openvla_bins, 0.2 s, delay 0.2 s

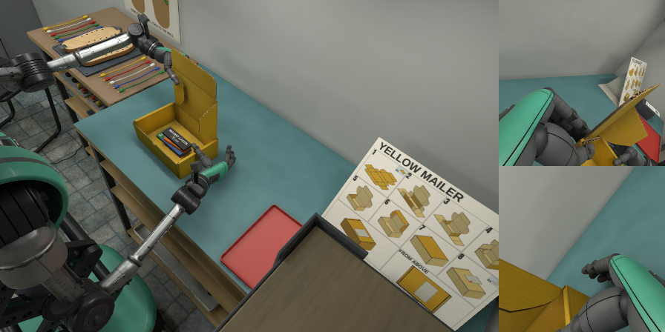R -118 -53 1027, -25 -69 68, 94 -1 35, 96, tips 28 -12 122, 21 104 125, 4 106 125, -13 106 122, -28 104 103. L -211 -270 1022, 27 92 -28, -93 18 -33, 5, tips 14 -29 123, 19 -50 125, 3 -49 126, -12 -51 120, -27 -49 109. Base. Camera 826, 10 -64 -76

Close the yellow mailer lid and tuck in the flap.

128 136 102 118 134 108 243 128 128 128 128 129 128 128 128 128 128 126 128 128 126 128 123 132 125 137 133 121 0 128 128 128 128 128 128 128 128 128 128 128 128 128 128 128 128 128 128
